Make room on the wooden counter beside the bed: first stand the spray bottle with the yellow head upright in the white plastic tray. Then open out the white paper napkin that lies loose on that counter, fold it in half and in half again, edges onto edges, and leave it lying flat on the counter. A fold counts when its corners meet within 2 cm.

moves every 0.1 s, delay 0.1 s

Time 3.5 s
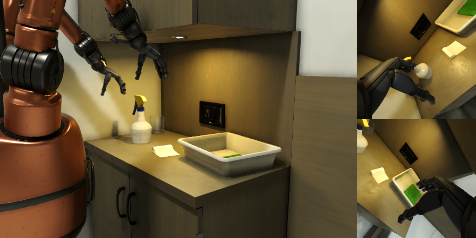C510 R474514527500600500580500560081t513490603i518589604m503589605r489590602e433427449 L430533591500600500420500440081t513510603i518411604m503411605r489410602e359433555

hold
R500502500 L500502500
R500506500e500507500 L500506500e500507500
R500513500e500514499 L500513500e499514499
R500519500e500520499 L500519499e500519500
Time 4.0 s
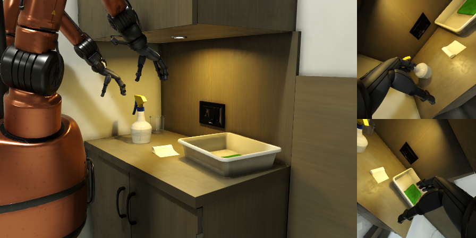C510 R474516527500600500580500560081t513490603i518589604m503589605r489590602e433428449 L430535591500600500420500440081t513510603i518411604m503411605r489410602e359434555

R500524499e500521502 L499524499e501522502
R499525500e500521503 L500525500e502523503
R499524500e500521502 L500525500e502523503
R500521500e500520500 L500521500e500521501
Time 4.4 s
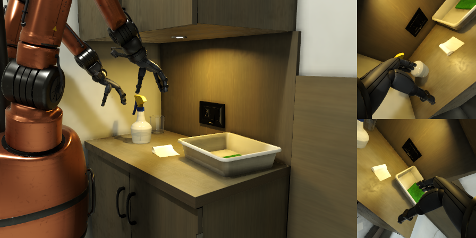C510 R474526527500600500580500560081t513490603i518589604m503589605r489590602e433436450 L430546591500600500420500440081t513510603i518411604m503411605r489410602e359443556

R500520500e500520500 L499520500e500520500
R500518500e500520499 L500518500e499520499
R500520500e500521500 L500520500e500521500
R500520500e500521499 L500521500e500521500
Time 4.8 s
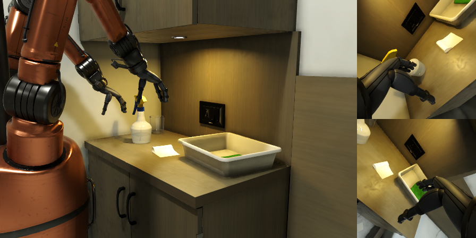C510 R474535527500600500580500560081t513490603i518589604m503589605r489590602e433445450 L430554591500600500420500440081t513510603i518411604m503411605r489410602e359452556

R500521500e500521500 L500521499e500521500
R500520500e500520499 L500520499e500520499
R500520499e500521499 L499519500e500520499
R500519499e500521499 L500519500e499520499
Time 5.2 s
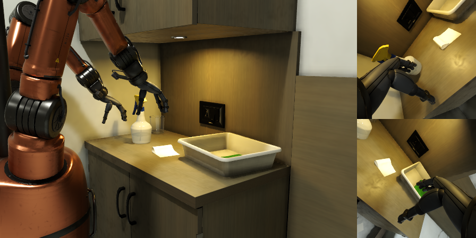C510 R474544527500600500580500560081t513490603i518589604m503589605r489590602e433454450 L430564591500600500420500440081t513510603i518411604m503411605r489410602e359461556

R500516500e499520497 L500516500e498519498
R500511500e499517496 L500511500e498515496
L500505500
hold
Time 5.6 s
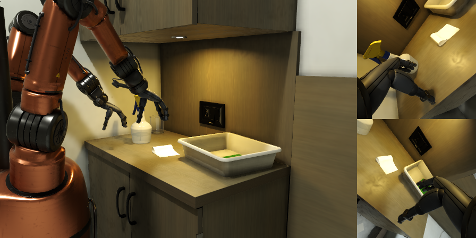C510 R474551527500600500580500560081t513490603i518589604m503589605r489590602e433463449 L430570591500600500420500440081t513510603i518411604m503411605r489410602e359469555

hold
hold
hold
R497495516506501504500
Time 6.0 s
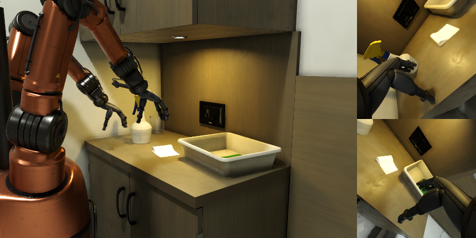C510 R474550527500600500580500560081t513490603i518589604m503589605r489590602e433463449 L430570591500600500420500440081t513510603i518411604m503411605r489410602e359470555

R495490532513501509500
R496488539516501510500
R497487539516502510500
R496488539515502510500
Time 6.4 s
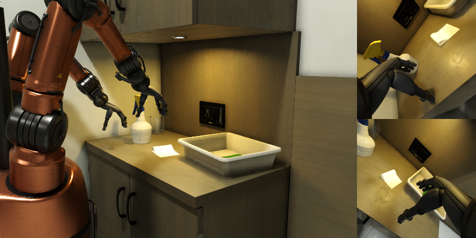C510 R472546540488598518581499559081t513490603i518589604m503589605r489590602e434464452 L430570591500600500420500440081t513510603i518411604m503411605r489410602e359470555

R495489538515501510500
R495489538516501510500
R496489538516502510500
R495490538516502510500
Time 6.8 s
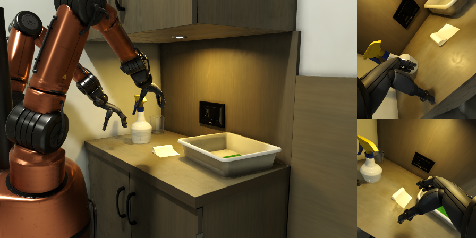C510 R470541558475588540583498556081t513490603i518589604m503589605r489590602e438466459 L430570591500600500420500440081t513510603i518411604m503411605r489410602e359470555

R494490539516501510500
R494490540516501511500
R496490539515502511500
R496490539515502510500
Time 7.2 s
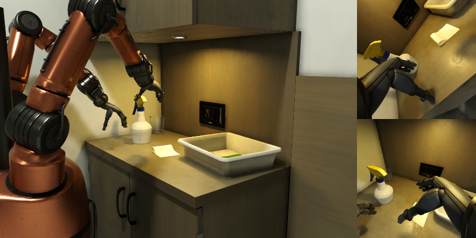C510 R467536576463572559584499554081t513490603i518589604m503589605r489590602e443470467 L430570591500600500420500440081t513510603i518411604m503411605r489410602e359470555

R495491538516502510500
R495493537516502510500
R496496537515501509500t500504501i500496501m500496500r500496500
R494500541511501507500t500511503i500494502m500497501
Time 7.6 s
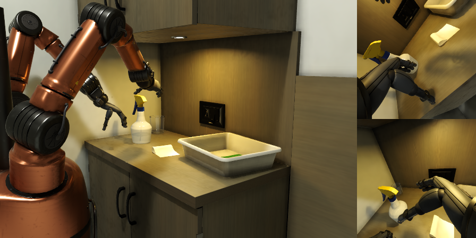C510 R465532593455551574585500552081t513490603i518589604m503589605r489590602e447475477 L430570591500600500420500440081t513510603i518411604m503411605r489410602e359470555

R491505546506501504500t500503501i500497501m500496500r500496500
R489512548t500506500i500495500m500495500r500495500
R491517544t500502499i500498499m500496499r500495500
R495512527m500496500r500495500
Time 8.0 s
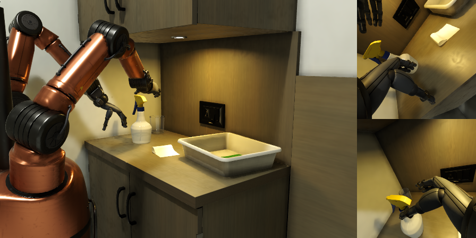C510 R461536613453542578586500551073t513497605i518582606m503584605r490584602e447485493 L430570591500600500420500440081t513510603i518411604m503411605r489410602e359470555

Rt500501500m500496500
R500499499t500501500i500503498
Ri500503498
R499501502t500509501m500498500
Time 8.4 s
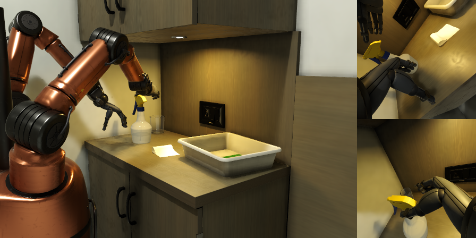C510 R460538617453542578586500551068t513499605i517579607m503580605r490580602e446489499 L430570591500600500420500440081t513510603i518411604m503411605r489410602e359470555

R496504508t499500500i500504498m500499500
R492507513t500499500i500504498m500501500
R489508516i500504498m500501500
R489509518i500503498
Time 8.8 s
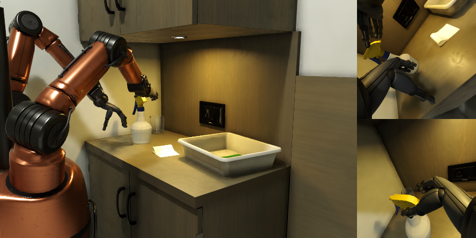C510 R458540621453542578586500551066t512501605i517579607m503579605r490580602e444491502 L430570591500600500420500440081t513510603i518411604m503411605r489410602e359470555

R489509518
R490508517i501503498
R492505511t500506500m500498500
Rt501520500i500497501m500494500
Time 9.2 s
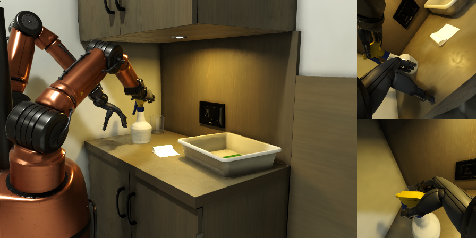C510 R453544629453542578586500551067t513500605i517579607m503579605r490580602e440497509 L430570591500600500420500440081t513510603i518411604m503411605r489410602e359470555

Rt502532497i500489501m500490499
Rt500500499i500504498m500496500r500495500
Rt499500499m500495500
Rt499495500i500508497m500495500r500495500
